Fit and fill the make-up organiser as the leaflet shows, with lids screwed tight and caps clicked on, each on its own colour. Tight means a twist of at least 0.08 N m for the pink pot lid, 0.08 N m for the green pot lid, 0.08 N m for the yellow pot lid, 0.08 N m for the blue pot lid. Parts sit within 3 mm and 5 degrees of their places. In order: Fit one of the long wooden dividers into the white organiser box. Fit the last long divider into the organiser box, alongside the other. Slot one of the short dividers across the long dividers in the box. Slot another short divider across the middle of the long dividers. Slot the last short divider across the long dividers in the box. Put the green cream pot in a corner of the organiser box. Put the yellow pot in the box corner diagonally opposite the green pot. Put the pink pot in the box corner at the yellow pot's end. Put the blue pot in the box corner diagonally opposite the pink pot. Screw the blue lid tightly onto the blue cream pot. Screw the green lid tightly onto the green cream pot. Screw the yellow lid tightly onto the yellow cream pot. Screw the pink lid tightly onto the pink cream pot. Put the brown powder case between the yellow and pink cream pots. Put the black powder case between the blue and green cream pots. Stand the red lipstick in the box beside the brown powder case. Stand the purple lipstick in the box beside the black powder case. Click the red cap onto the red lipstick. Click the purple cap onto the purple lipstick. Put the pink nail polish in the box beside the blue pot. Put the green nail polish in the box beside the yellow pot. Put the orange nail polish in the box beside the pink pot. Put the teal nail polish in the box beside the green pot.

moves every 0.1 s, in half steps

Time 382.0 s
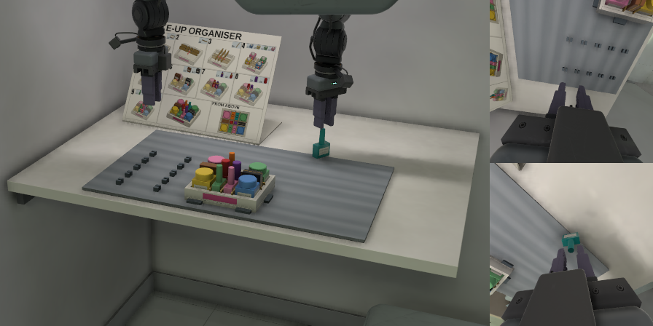C524 R556670697500600499581500559024e615557684 L449652685500600499468499405023e405540644

R500510500500498500500
R500510500500496500500
R500510500
R499512498
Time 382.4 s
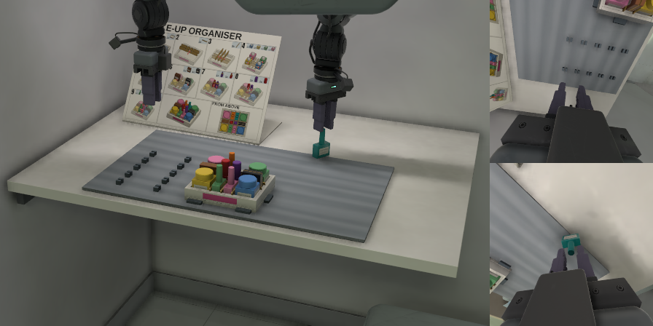C524 R555672697500600499580500561024e614558684 L449652685500600499468499405023e405540644

R499512498
R500512500
R501510502
R500510500
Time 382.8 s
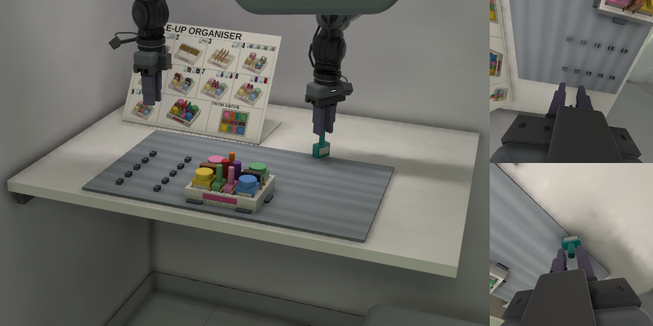C524 R555674697500600499580500561024e613559684 L449652685500600499468499405023e405540644

R500510500
R500510500
R500506500
hold
